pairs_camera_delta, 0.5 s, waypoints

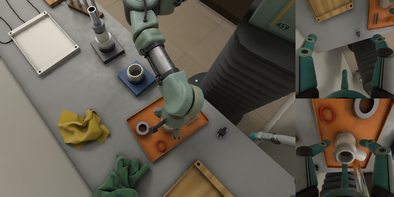R 91 83 594, 3 34 94, -11 -93 34, 84, tips 0 -50 146, 43 25 147, -43 25 147. L 325 136 356, 3 34 94, -81 -55 22, 142, tips 0 82 147, 71 -41 147, -71 -41 147. Base. Camera 1511, -3 -34 -94

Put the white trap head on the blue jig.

R: position x=-1 y=+1 z=+2 rotation rx=+0.0 ry=+0.0 rz=+0.0 grip=-9 thumb thumb_x=+0 thumb_y=+5 thumb_z=+0 index index_x=-3 index_y=-2 index_z=+0 middle middle_x=+3 middle_y=-2 middle_z=+0 | L: position x=+0 y=+0 z=+0 rotation rx=-0.1 ry=+0.0 rz=+0.0 | base forward=+0 left=+0 turn_left=+0.0
